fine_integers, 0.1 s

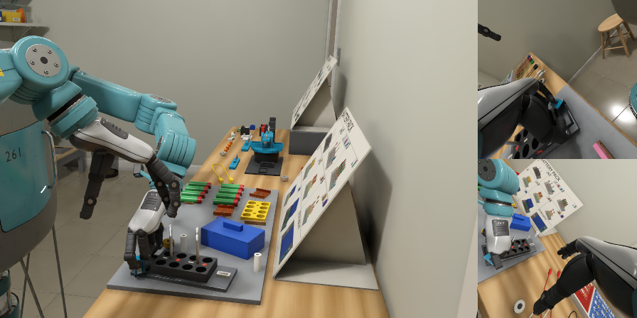R 437 -266 197, 0 0 -100, 97 25 0, 96, tips 15 -12 123, 21 106 124, 4 106 125. L 418 -118 23, 0 -2 -100, 23 97 -2, 21, tips 17 -25 105, 16 -76 106, 6 -45 63. Camera 611 -827 442, -3 96 -28, 100 4 2
43657,-26561,19656,19233,24811,57,9600,1504,-1202,12308,2121,10565,12424,405,10634,12532,41799,-11846,2290,-3660,-31181,264,2094,1669,-2462,10548,1628,-7644,10604,613,-4468,6264

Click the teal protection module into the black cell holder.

43715,-26515,19640,19233,24814,45,9600,1500,-1198,12309,2123,10560,12426,403,10630,12534,41880,-11650,2350,-3686,-31183,32,2179,1669,-2112,10648,1628,-7387,10711,613,-4468,6820
